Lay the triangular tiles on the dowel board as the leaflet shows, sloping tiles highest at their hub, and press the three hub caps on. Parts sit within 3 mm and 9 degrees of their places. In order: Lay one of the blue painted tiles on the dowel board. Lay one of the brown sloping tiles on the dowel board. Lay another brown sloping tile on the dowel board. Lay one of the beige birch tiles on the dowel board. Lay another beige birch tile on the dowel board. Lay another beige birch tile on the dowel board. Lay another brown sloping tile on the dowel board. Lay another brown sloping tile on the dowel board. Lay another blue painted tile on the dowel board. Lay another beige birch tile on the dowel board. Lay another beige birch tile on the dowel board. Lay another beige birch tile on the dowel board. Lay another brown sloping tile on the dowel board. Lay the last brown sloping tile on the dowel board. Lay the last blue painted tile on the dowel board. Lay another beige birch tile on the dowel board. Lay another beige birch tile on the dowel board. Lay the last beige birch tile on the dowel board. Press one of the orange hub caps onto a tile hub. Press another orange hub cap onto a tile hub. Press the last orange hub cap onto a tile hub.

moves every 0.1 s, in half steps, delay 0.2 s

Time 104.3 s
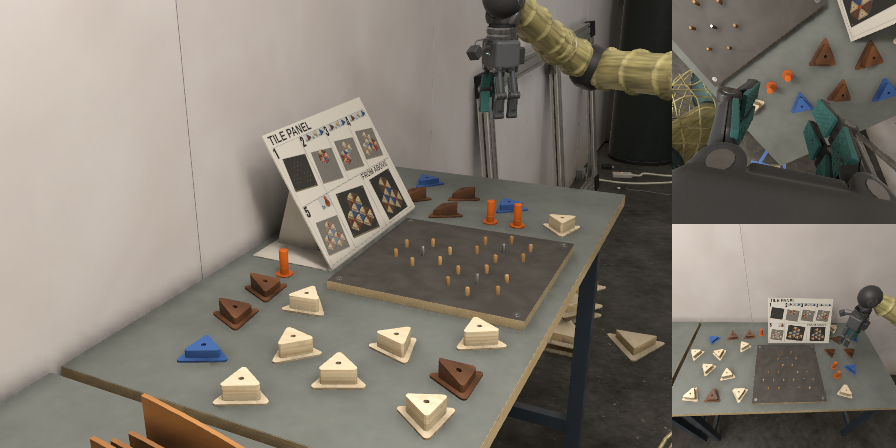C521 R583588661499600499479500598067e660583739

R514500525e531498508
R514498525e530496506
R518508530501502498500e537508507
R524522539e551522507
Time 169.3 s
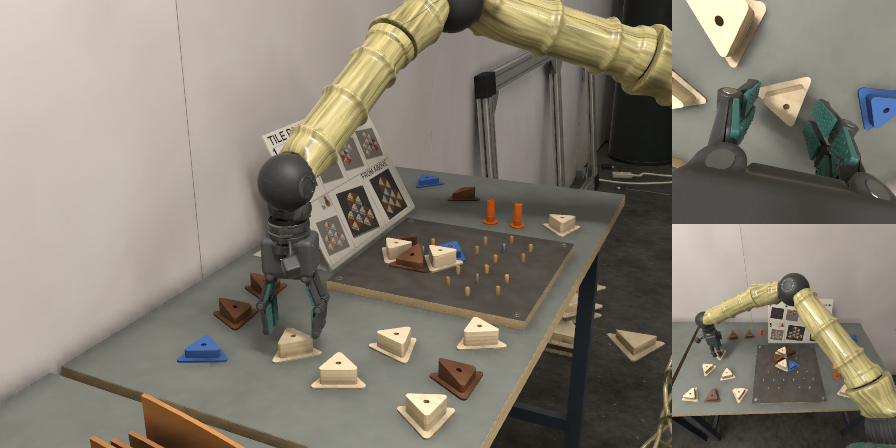C521 R476641517500600500402500521066e547527596

hold
hold
R501500498
R502508497
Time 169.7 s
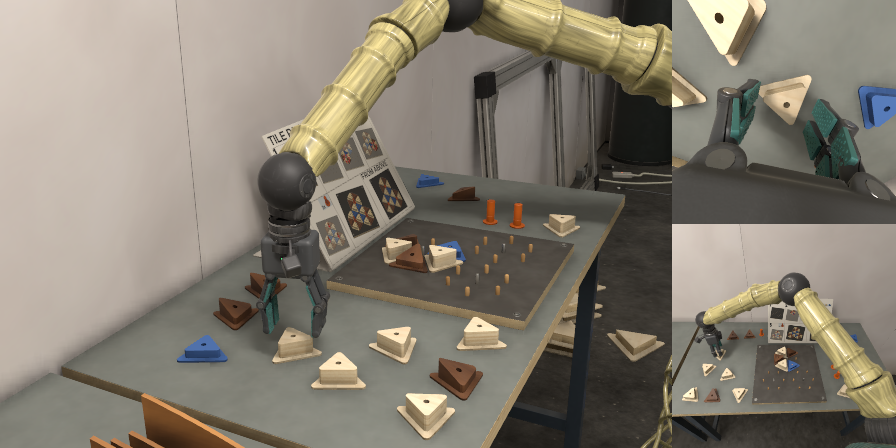C521 R476641518500600500402500521066e547527596

R504520498
R504526498
R501520498
R500510497
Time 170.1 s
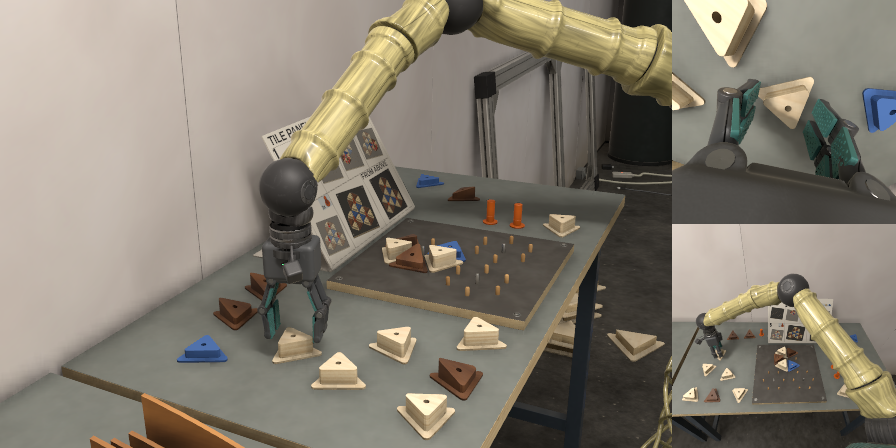C521 R477645517500600500402500521066e547528595

R501502498
hold
R500500500500500500468
R500500500
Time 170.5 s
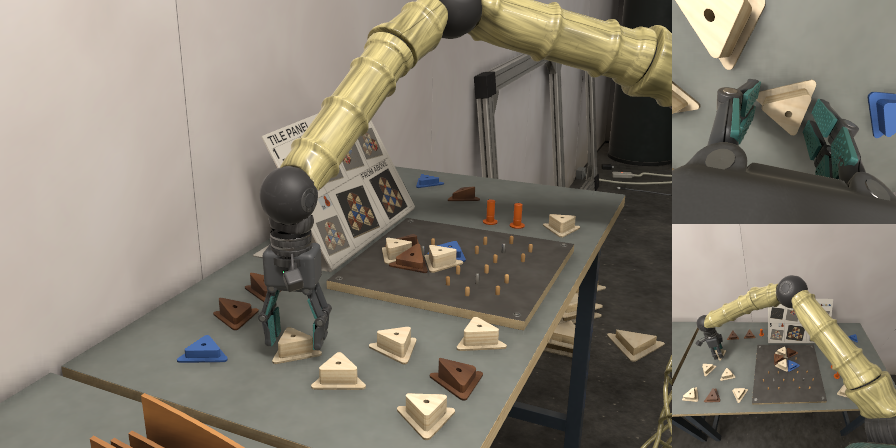C521 R477646517500600500402500521066e546529595

hold
hold
hold
hold
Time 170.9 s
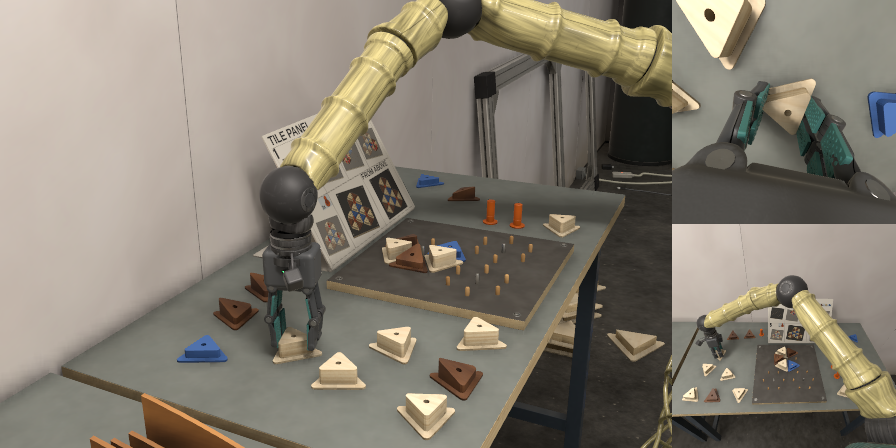C521 R477646517500600500402500521046e546529595

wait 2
R502474501500498500500
R504448505e509472521
R513422519500496500500e515454540
R528416537500496500500e522440555
R542428559500496500500
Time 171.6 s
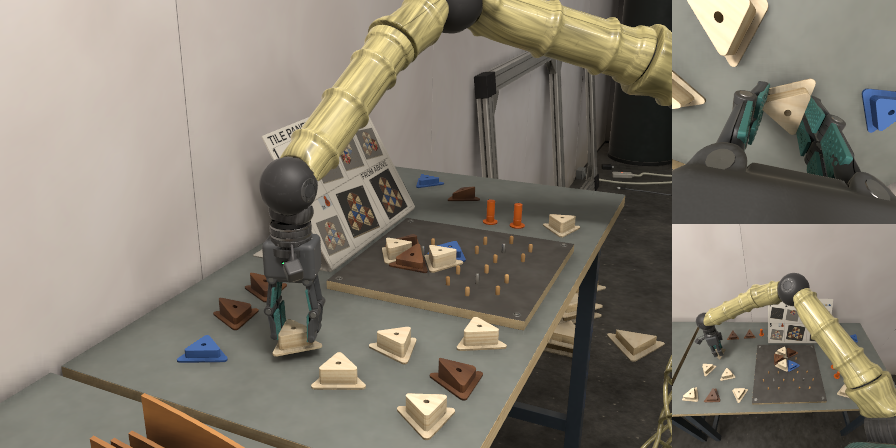C521 R477639518500600500402500520046e548523600

R552452576501494498500
R557474585500494497500
R561488587500494497500e530466592
R561496587501494498500e530474592
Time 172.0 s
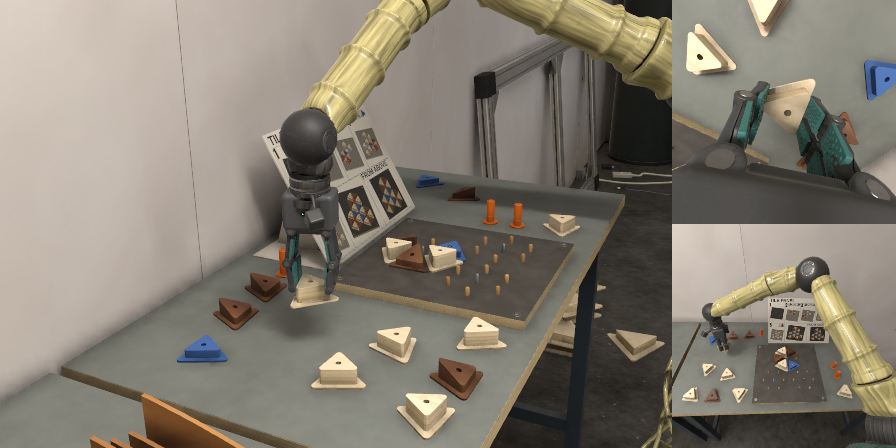C521 R488625535499600500401499516046e555510617

R561498590501494498500e532476589
R562498588501496498500e536478587
R562500588501496498500e539484587
R561500590501494498500e542488589
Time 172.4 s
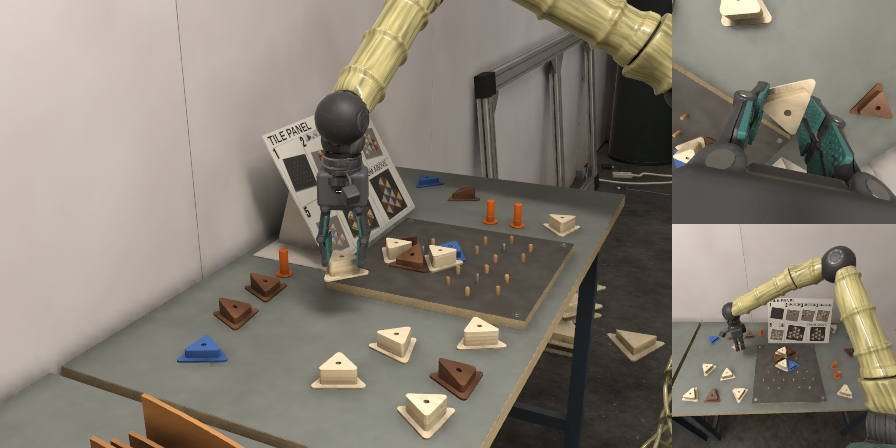C521 R500625552499600499401499512046e562504637

R561500590501494498500e545490588
R562500588501494498500e548494588
R561498587501494498500e551500590
R561498587501494498500e556504591
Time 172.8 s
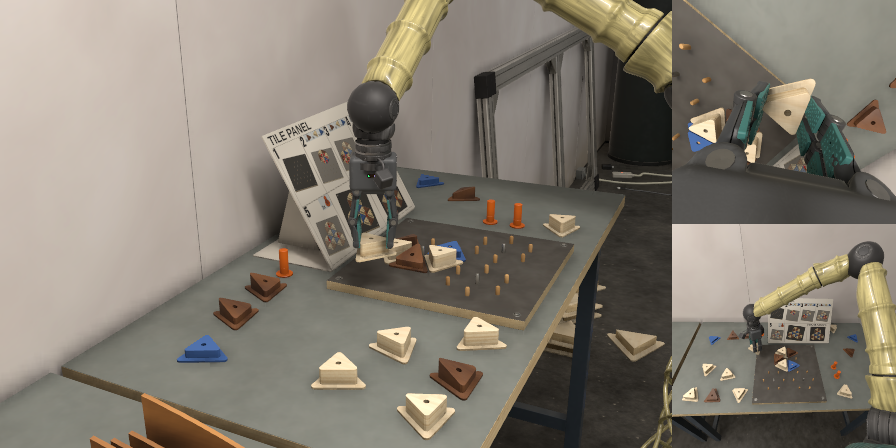C521 R513625572499600499400499508046e573502658

R561500590501494498500e560508592
R561500590e563514591
R561502590503496500500e567520592
R562508588503494500500e571528590
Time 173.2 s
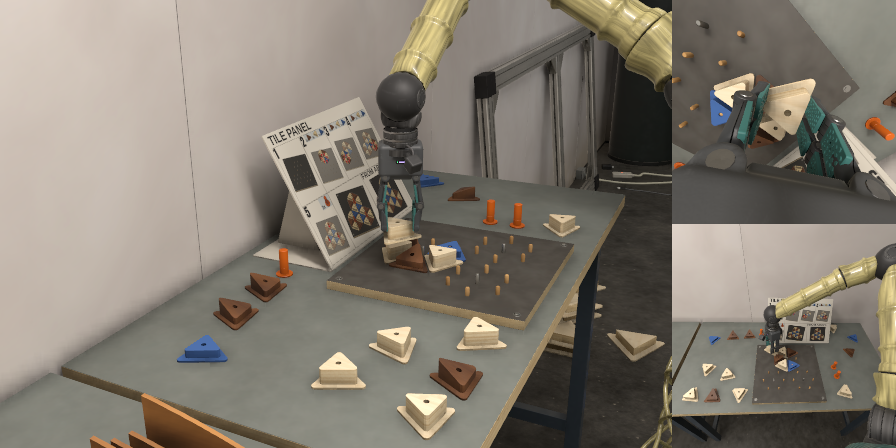C521 R528624594499600499400499504046e586504679

R560516585501494498500
R551530573501494498500
R540542558e536526543
R524544535504498498500e511524523
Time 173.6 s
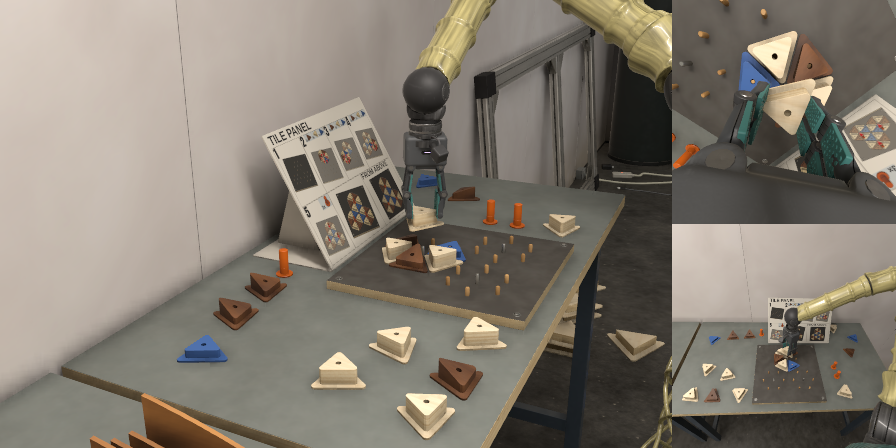C521 R539627610499600498400499500046e602511698

R510536517e495516507
R504522505e494504501
hold
R503498500
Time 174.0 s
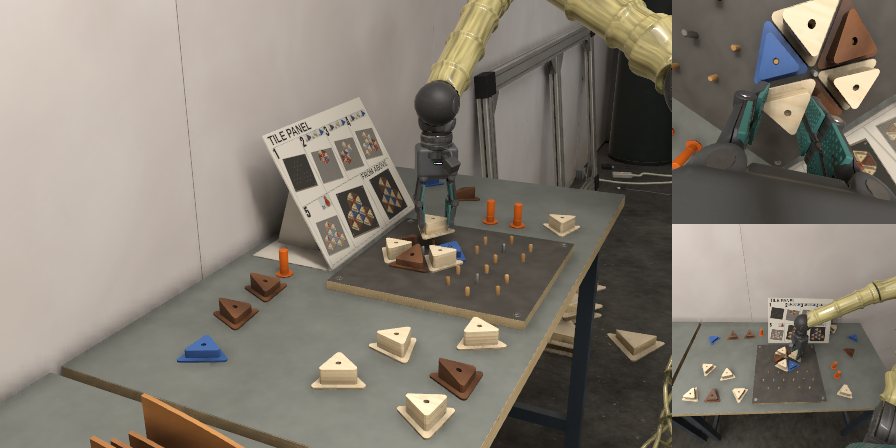C521 R544636617500600500400500498046e603515700

hold
hold
hold
hold
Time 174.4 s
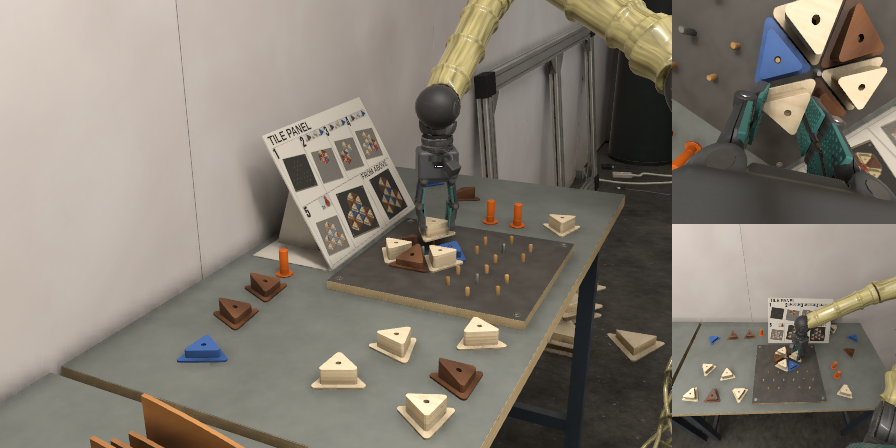C521 R544636617500600500400500498046e603515700

R500498497
hold
hold
R501500498
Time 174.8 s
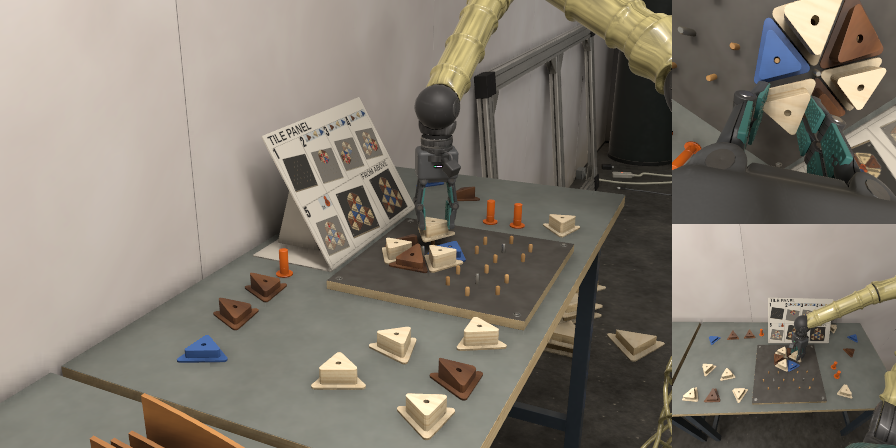C521 R544636617500600500400500498046e602515700

hold
R501500498
R503504500
R503510500
R503514500
R501516498
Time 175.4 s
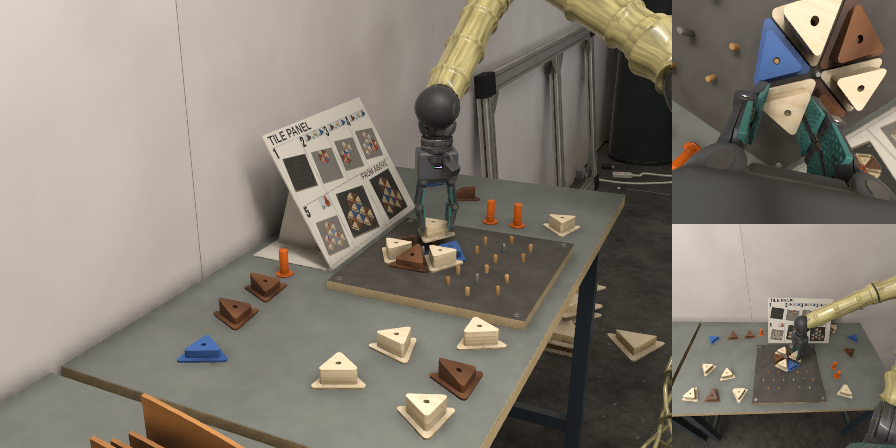C521 R544637617500600500400500498046e602515700

R501516498
R501516498
R501514498e495512504
R501510498
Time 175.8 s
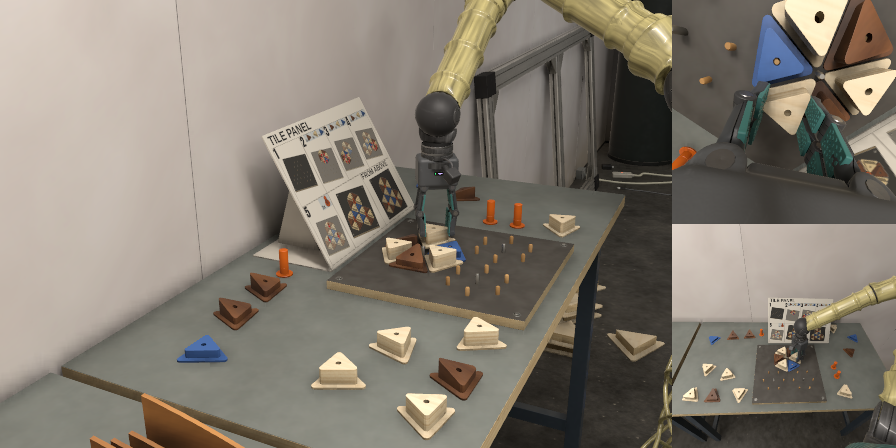C521 R544641617500600500400500498046e600516699

hold
hold
R501502498500500500510
R503502500500500500508
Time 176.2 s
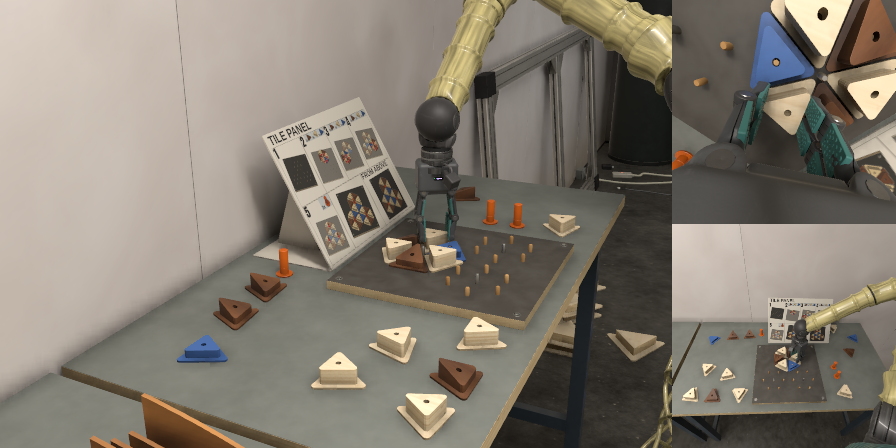C521 R544642617500600500400500498046e599517699

hold
R500498500
hold
hold
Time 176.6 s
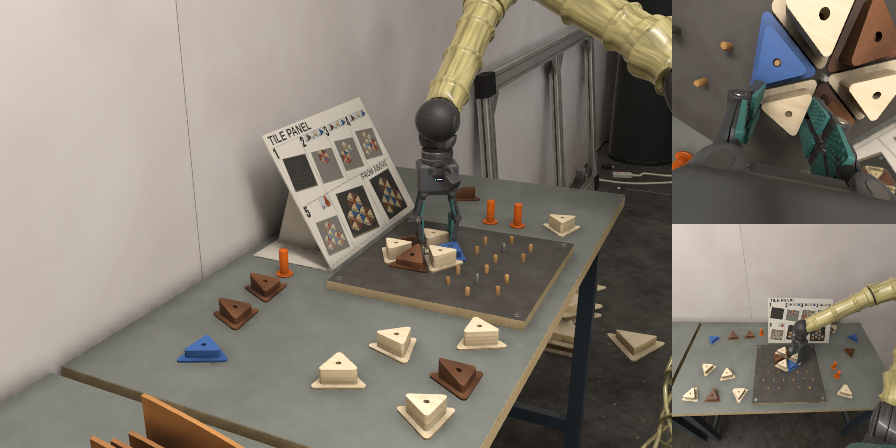C521 R544643617500600500400500498054e599517699

hold
R500474497
R491450491500496500512e516480502
R465444473499490502500e492484484
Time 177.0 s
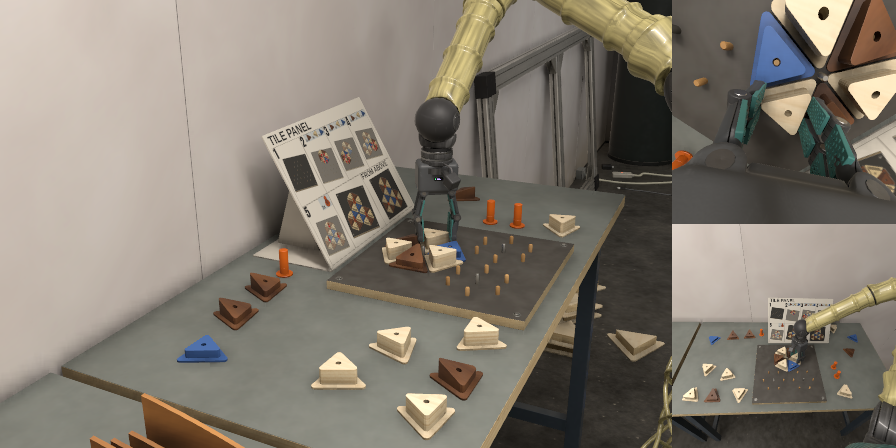C521 R544641617500600500400500498054e600516699

R435454454500486500500e459486461
R416472443501486498500e436484438
R412488437500484500500e429486427
R413494436499484502500e428492425
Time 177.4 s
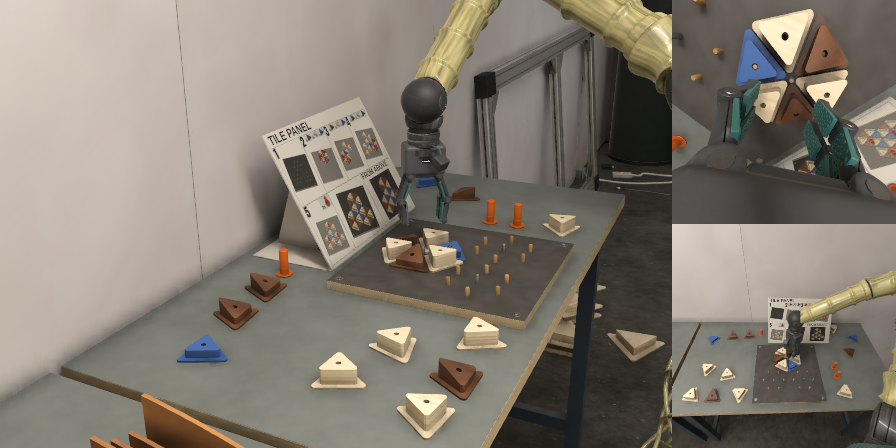C521 R531631608500600500401500489066e593512691

R413498436499484502500e431498424
R410500436499484502500e434502424
R410500436499484502500e438506424
R410500436498484503500e443512425
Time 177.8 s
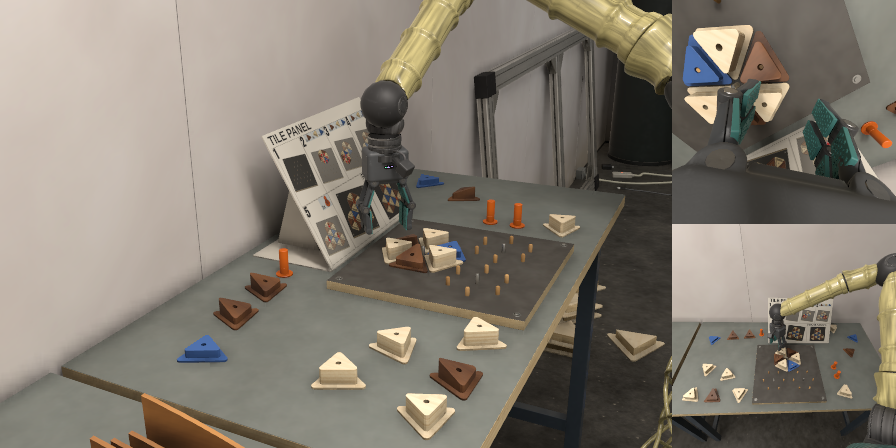C521 R512630594501600501403501477066e577511674

R412500437498486503500e445518426
R412500437499486502500e447520426
R409500438499484502500e450524422
R409500438500484503500e452528422
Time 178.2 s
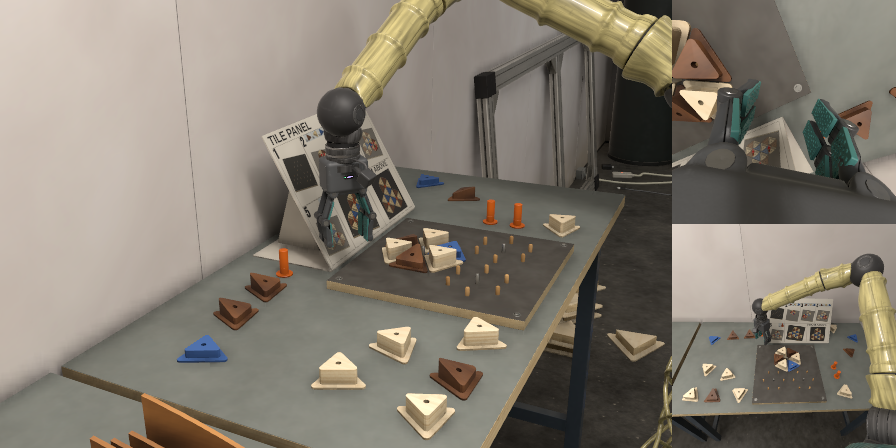C521 R492630580501600500406501465066e564514656

R409500438499484504500
R410500436498484503500
R411502439499484502500
R411508439500484503500e460550415
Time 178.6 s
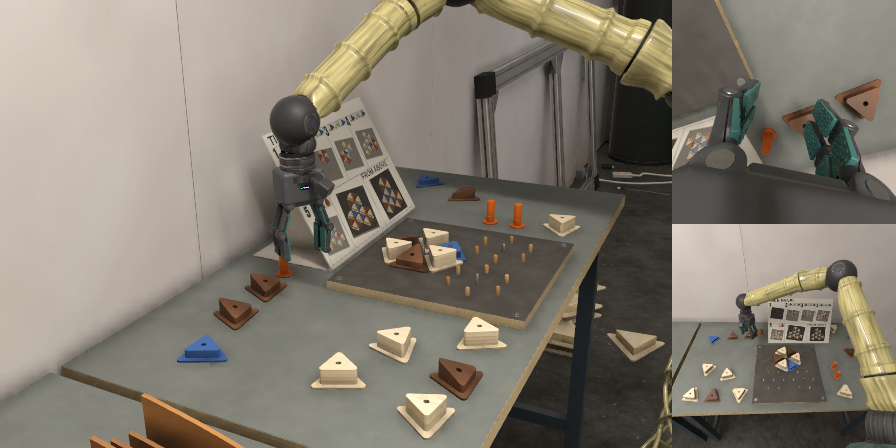C521 R473630566501600500411501454066e554522638

R412516440499484504500e463558415
R424530448499486504500e466562420
R439540459500488503500
R461542475500492503500
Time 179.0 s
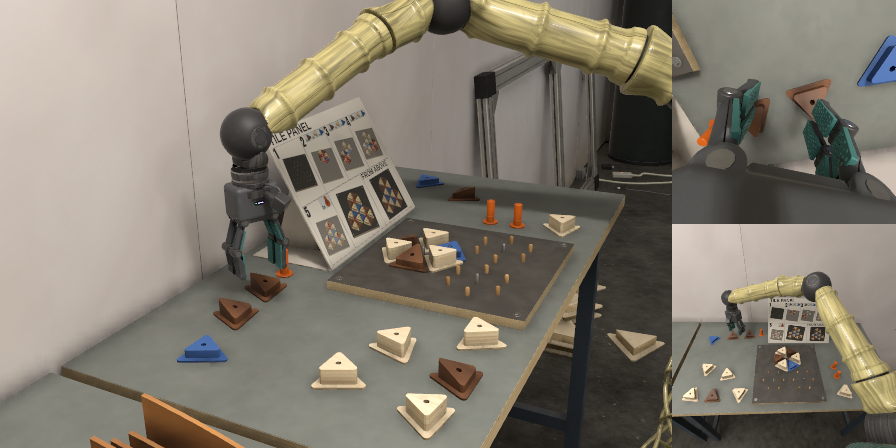C521 R453635552501600500418501443066e546534619

R484536488
R496518499
hold
hold
